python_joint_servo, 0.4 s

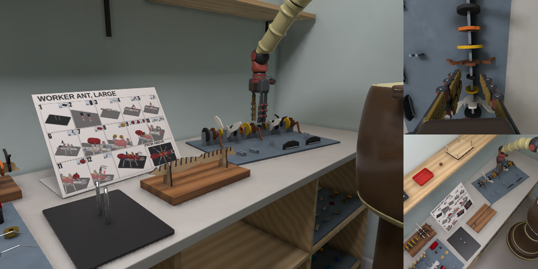R joints -8 44 34 57 0 45 -92, 733 98 107, 0 0 -100, 99 17 0, 40. Torso joints 352. Base. Camera -431 849 338, 90 -36 -23, -37 -93 0
arm.servo_j([-0.137, 0.759, 0.600, 0.996, 0.004, 0.783, -1.609])
arm.gripper.move(0.040)
torso.move(0.352)
base.move(0.000, 0.000, 0.000)

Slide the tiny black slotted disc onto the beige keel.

arm.servo_j([-0.137, 0.763, 0.600, 0.993, 0.003, 0.779, -1.609])
